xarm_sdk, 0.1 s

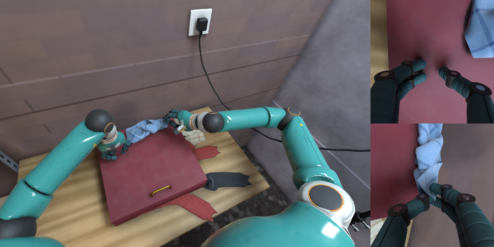R 624 -46 865, 74 38 -55, 49 26 83, 0, tips 0 -2 145, 12 4 148, -12 4 146. L 573 185 825, 17 -5 -98, 1 -100 6, 19, tips 0 19 145, 12 -18 147, -12 -17 146. Base. Camera 149 163 1447, 56 -35 -75, -44 -89 8
right.set_servo_cartesian([623.9, -46.0, 864.7, 123.6, 0.3, 117.2])
right.set_gripper_position(0)
right.move_thumb(0.0, -1.6, 145.0)
right.move_index(11.5, 4.0, 147.9)
right.move_middle(-11.5, 3.6, 146.3)
left.set_servo_cartesian([572.9, 184.9, 824.8, 176.6, -9.7, 1.3])
left.set_gripper_position(127)
left.move_thumb(0.0, 18.7, 145.2)
left.move_index(11.5, -18.0, 146.7)
left.move_middle(-11.5, -16.6, 145.8)
base.move(0.0, 0.0, 0.0)

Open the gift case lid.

right.set_servo_cartesian([617.0, -65.4, 850.3, 124.4, 0.1, 124.0])
right.move_thumb(0.0, 30.0, 121.4)
right.move_index(11.5, -25.6, 129.7)
right.move_middle(-11.5, -22.0, 130.7)
left.set_servo_cartesian([572.0, 187.7, 818.8, 176.8, -9.5, 1.3])
left.set_gripper_position(179)
left.move_thumb(0.0, 18.9, 145.7)
left.move_index(11.5, -17.7, 146.2)
left.move_middle(-11.5, -31.2, 149.7)
